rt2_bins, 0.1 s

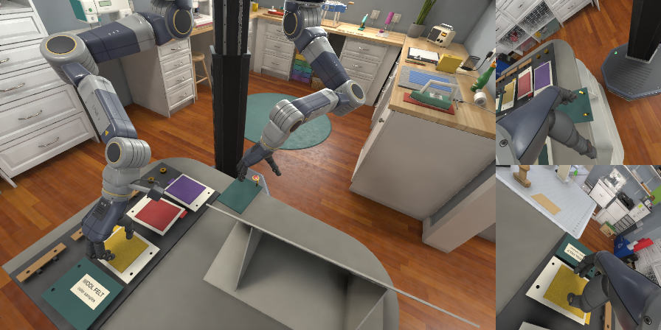R 585 -383 58, 0 0 -100, 73 -68 0, 40, tips 15 19 124, 24 75 125, 6 74 125, -10 40 66, -21 39 60. L 411 22 70, 13 28 -95, 40 86 31, 96, tips 15 12 123, 21 -106 124, 4 -106 125, -13 -107 122, -28 -104 102. Base. Camera 901 -167 597, -70 20 -69, 21 97 7

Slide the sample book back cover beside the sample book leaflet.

0 128 128 128 128 128 128 147 128 128 128 128 128 128 128 128 128 128 128 128 128 128 128 128 128 127 128 128 128 0 128 125 128 128 131 128 128 131 128 128 131 128 128 130 129 128 128 128
